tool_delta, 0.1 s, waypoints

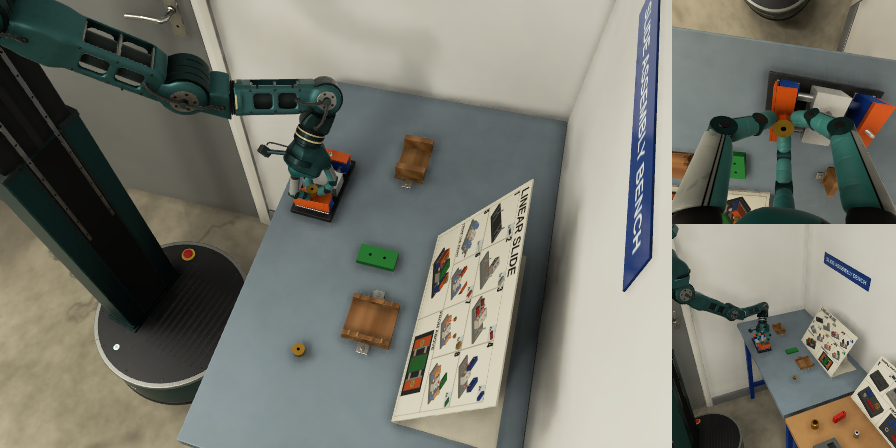R -121 1055 770, 0 100 0, 64 1 77, 20, tips 0 -19 151, 16 9 151, -16 9 151. Base. Camera 1128, -5 84 54, 100 6 0

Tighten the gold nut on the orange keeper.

R500500500499500464501t500499500i501500500m499500500 B499500500
